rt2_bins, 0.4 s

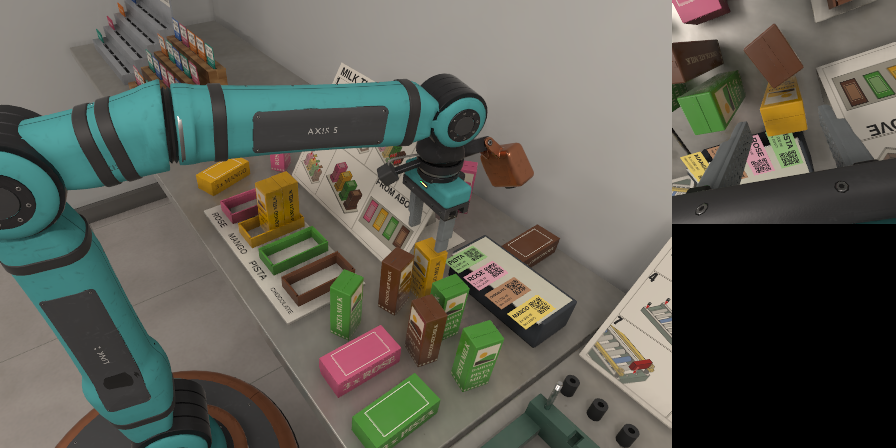R 546 -122 160, 0 0 -100, 8 100 0, 64. Base. Camera 80 -555 694, 42 64 -64, 84 -54 0

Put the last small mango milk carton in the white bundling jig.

0 133 127 122 128 128 126 107 128 128 128
